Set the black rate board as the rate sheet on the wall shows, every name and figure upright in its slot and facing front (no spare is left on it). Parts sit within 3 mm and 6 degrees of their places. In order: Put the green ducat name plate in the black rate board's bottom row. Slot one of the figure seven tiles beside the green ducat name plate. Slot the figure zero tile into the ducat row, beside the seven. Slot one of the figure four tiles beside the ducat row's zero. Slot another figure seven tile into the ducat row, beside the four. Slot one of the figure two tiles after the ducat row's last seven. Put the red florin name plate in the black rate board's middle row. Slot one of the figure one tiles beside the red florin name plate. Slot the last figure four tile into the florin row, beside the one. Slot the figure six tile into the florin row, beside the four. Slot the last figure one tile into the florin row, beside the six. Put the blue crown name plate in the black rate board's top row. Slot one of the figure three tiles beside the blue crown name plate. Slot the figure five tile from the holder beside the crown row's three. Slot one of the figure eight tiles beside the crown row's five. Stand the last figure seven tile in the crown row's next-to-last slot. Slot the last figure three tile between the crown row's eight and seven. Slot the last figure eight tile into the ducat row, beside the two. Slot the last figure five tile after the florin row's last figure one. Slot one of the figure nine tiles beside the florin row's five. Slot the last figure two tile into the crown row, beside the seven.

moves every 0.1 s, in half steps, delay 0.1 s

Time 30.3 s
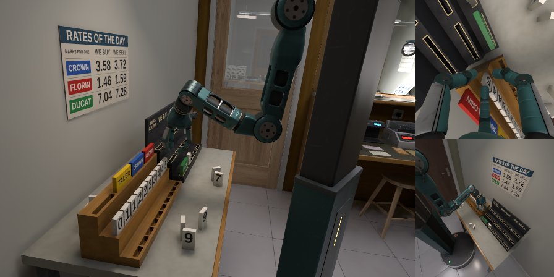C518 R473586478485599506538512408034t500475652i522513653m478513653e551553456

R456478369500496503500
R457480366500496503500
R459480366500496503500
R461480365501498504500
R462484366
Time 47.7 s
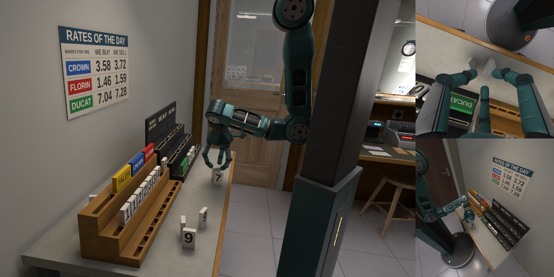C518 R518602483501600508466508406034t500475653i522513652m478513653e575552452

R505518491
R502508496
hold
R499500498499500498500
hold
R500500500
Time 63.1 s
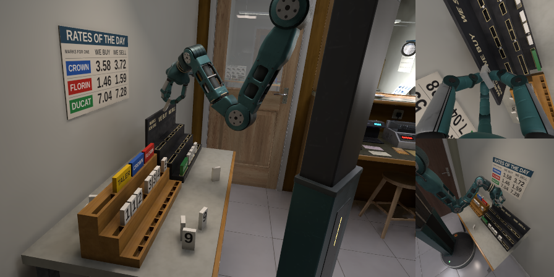C518 R465549524465590526530537412011t500488650i516509652m490506650e532549470

R559568606496504483500
R560576598496504483500
R561584592496504483500
R560590588496504483500
R558600582495502481500
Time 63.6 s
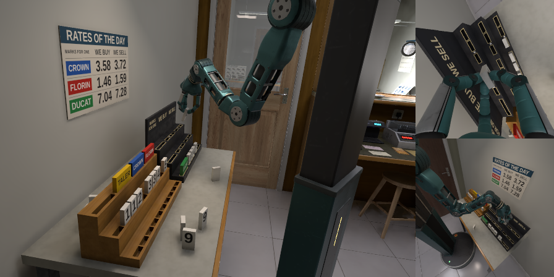C518 R481567552480595523532529410011t500488650i516509652m490505650e537548479

R555608572495502481500
R546612551496502485500
R536610532497502490500
R518590513
R504562502
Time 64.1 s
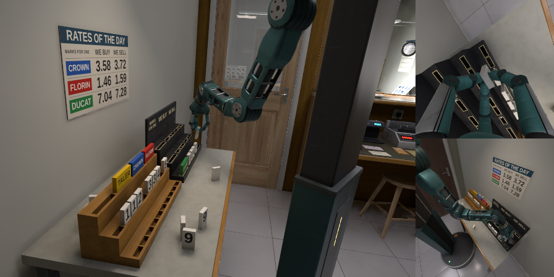C518 R495594568494598518533519408011t500489650i516509652m491505650e539546485

R498532497
hold
hold
hold
R498506501498500497500
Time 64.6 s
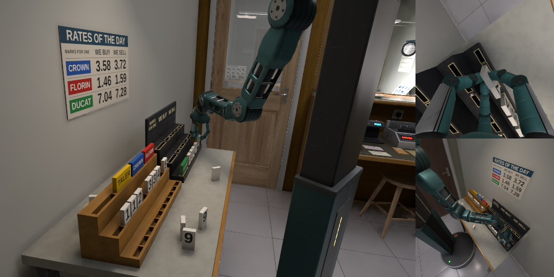C518 R495602568495598519533519408011t500489650i516509652m491505650e539546485

R497510502496500495500
R494512502
R496512501
R498512501
R498514501
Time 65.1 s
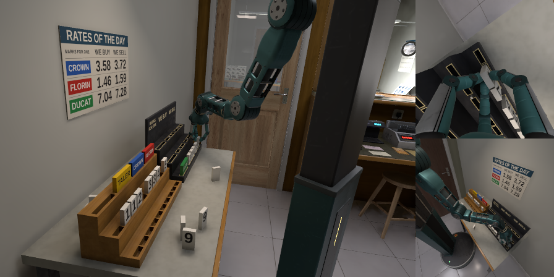C518 R495605569497598517534517408011t500489650i516509652m491505650e537545487

R497516502501502504500
R497518502501500507500
R498512501
R499506498501500502500
hold
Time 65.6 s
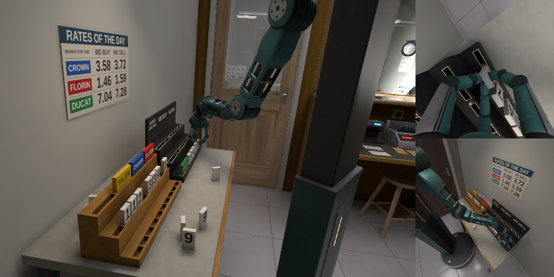C518 R494609569494598517533518407011t500489650i516509652m491505650e537545487

hold
hold
hold
R500498500t500502499i490494495m504498497
Rt500496501i496498497m497502500
R500496500t500489502i503502499m490506502
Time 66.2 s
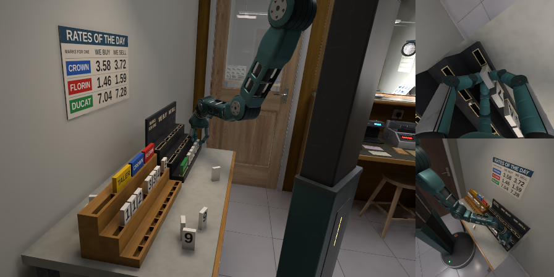C518 R494609569494598518533519408011t500488650i516509652m491505650e538545487

R500494500t500487502i505503500m488507502
R501478502t500489502i506503501m489506503
R503460500t500496501i504502501m495503501
R498444491
R488436476499498498500
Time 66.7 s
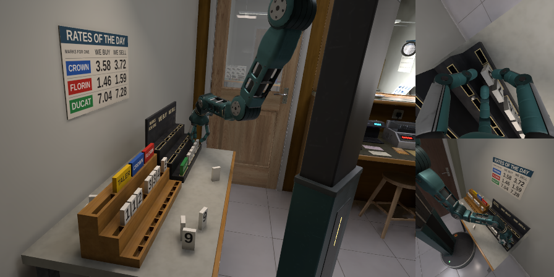C518 R494604569494598518533519408034t500474653i521512652m478513653e538545486

R470428447498494494500
R455424421497492493500
R447424404497490493500
R446428397495490494500
R446434394495490494500
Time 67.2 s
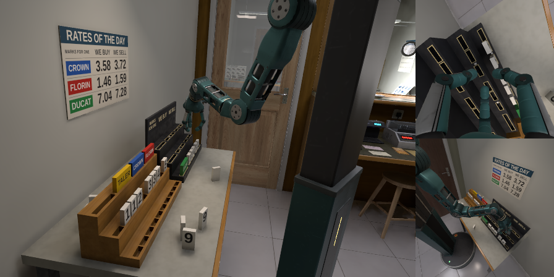C518 R486585554497599517538517409034t500475653i522513652m478513652e536547480

R446436394495490494500
R443436397492488493500
R441438401491488495500
R438438403492488496500
R437440402492490496500
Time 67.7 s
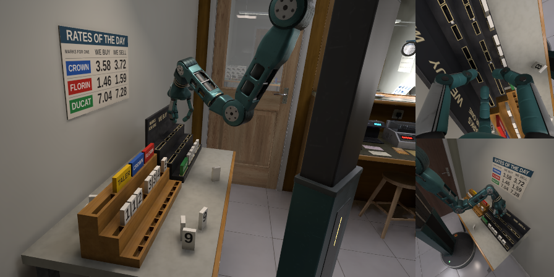C518 R472569527500599512548511413034t500475653i522513652m478513652e528547474

R433446397489492496500
R429454393489492496500
R422474393488496497500
R419494396488500497500
R431516404488506497500
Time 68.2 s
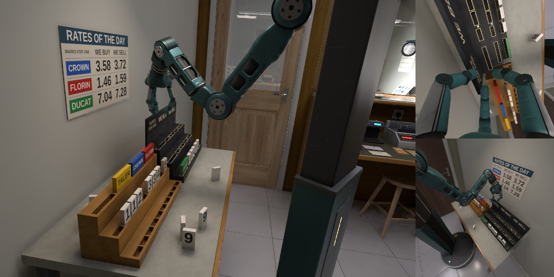C518 R455556500502600505554503416034t500475653i522513652m478513652e513540468

R453534415489510499500
R487552426493516503500
R518562429499520508500
R537566432503522513500
R541564439504518515500
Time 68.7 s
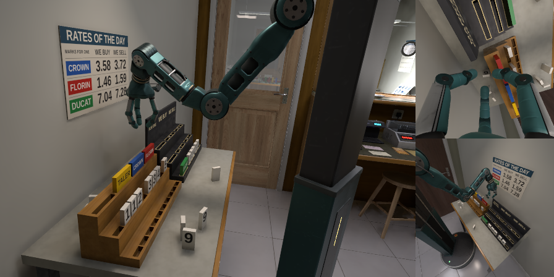C518 R446566478501600498545497411034t500475653i522513652m478513652e511540459

R530562458504512512500
R514556479504506505500
R501548492501502502500
R499538498
R499522498
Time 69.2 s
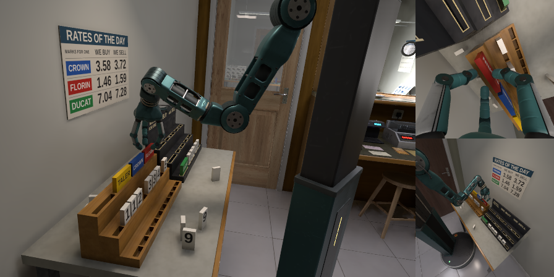C518 R452581469493600501536504407034t500475653i522513652m478513652e524547454

hold
hold
hold
R504498499
R507498497
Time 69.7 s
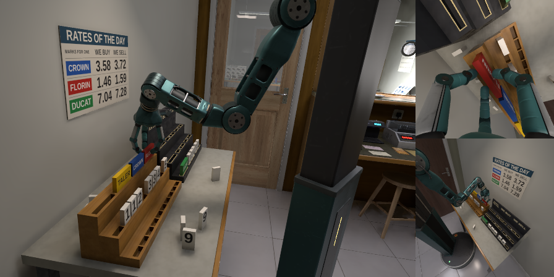C518 R452584468493600501536504407034t500475653i522513652m478513652e525547454

R507498497
hold
hold
hold
Rt500503500i498499500m502499500
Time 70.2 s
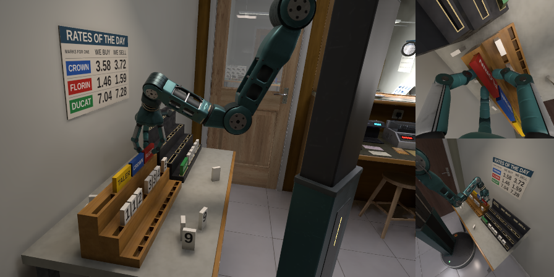C518 R453584468493600501536504407034t500475653i522513652m478513652e526548454

Rt500509500i493496500m507496500
Rt500507500i495497500m506497500
Rt500506498i493496497m507496497
Rt500502500i498499500m502499500
Rt500504500m503498500
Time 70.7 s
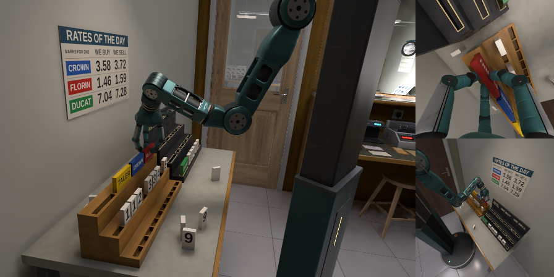C518 R453584468493600501536503407019t500483652i516509652m485509651e526548454

Rt500499500i501501500m502499501
Rt500501500i499499500
R500498500t500507497i490494496m507496496
R502486499t500514494i482490491m515491491
R503472500t500516491i478487486m519489487
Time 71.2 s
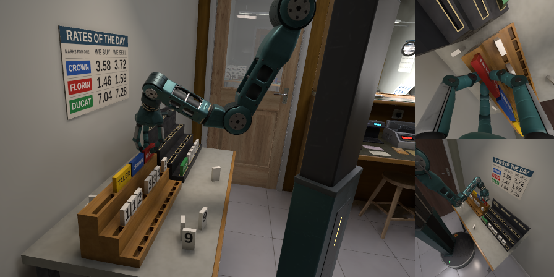C518 R453583468493600501536503407014t500486652i515509652m488507651e526548454

R503460500m516491490
R502458503t500510494m513493492
R508468517m513493491
R517482535t500509495
R534498562
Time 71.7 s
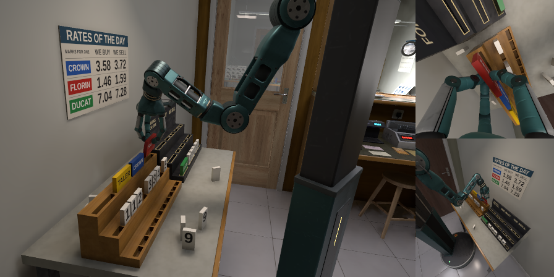C518 R454575470493600501536504407007t500492649i516509653m493504649e524547454

R547510585
R554520600
R552530604500502500500
R548546592
R542560572501500502500
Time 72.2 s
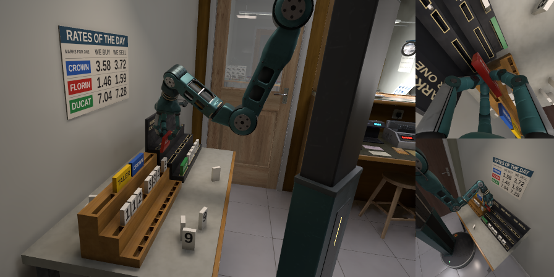C518 R466579493493600500535503406007t500492649i516509653m493504649e533550461

R528554544
R516538523
R506520508
hold
hold
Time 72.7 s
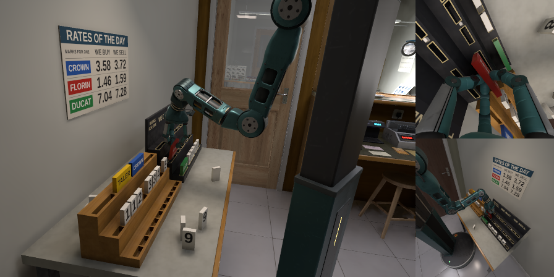C518 R472590502492600501535504407007t500492649i516509653m493504649e541552462

hold
R498500501497502493500
R498504501493504485500
R497506502493504488500
R498510501
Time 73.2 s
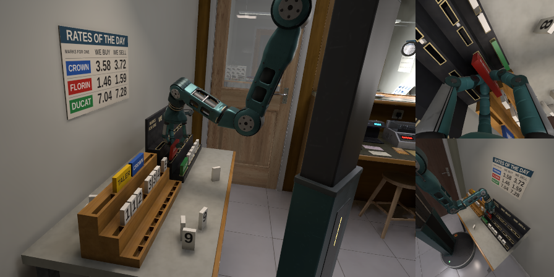C518 R472590502499600498534499406007t500492649i516509653m493504649e538551463

R500510500
R502512499
R502514499501500502500
R499514498501498504500
R499520498502498512500
